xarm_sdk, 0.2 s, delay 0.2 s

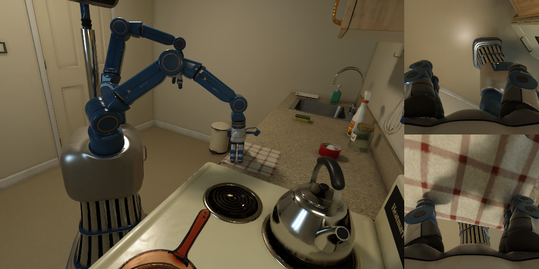R 588 -287 19, 13 -12 -98, -56 -83 2, 115, tips 0 -71 116, 15 70 117, -17 70 118. L 400 240 213, 0 0 -100, 0 -100 0, 115, tips 0 72 116, 15 -71 117, -15 -71 117. Camera 157 -1069 471, 28 87 -40, 96 -27 8
right.set_servo_cartesian([588.2, -286.9, 19.4, 178.7, -10.0, -33.7])
right.set_gripper_position(850)
right.move_thumb(0.0, -71.3, 115.8)
right.move_index(15.2, 70.5, 117.4)
right.move_middle(-16.8, 69.5, 117.9)
left.set_servo_cartesian([399.7, 240.4, 212.6, 180.0, 0.0, 0.0])
left.set_gripper_position(850)
left.move_thumb(0.0, 72.0, 115.6)
left.move_index(15.2, -70.7, 117.3)
left.move_middle(-15.2, -70.7, 117.3)

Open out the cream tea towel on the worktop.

right.set_servo_cartesian([609.9, -301.7, 47.6, 178.7, -12.5, -36.6])
right.move_thumb(0.0, -71.9, 116.0)
right.move_index(15.3, 70.4, 117.4)
right.move_middle(-14.8, 70.8, 117.2)
left.set_servo_cartesian([399.7, 240.3, 212.7, 180.0, 0.0, 0.0])
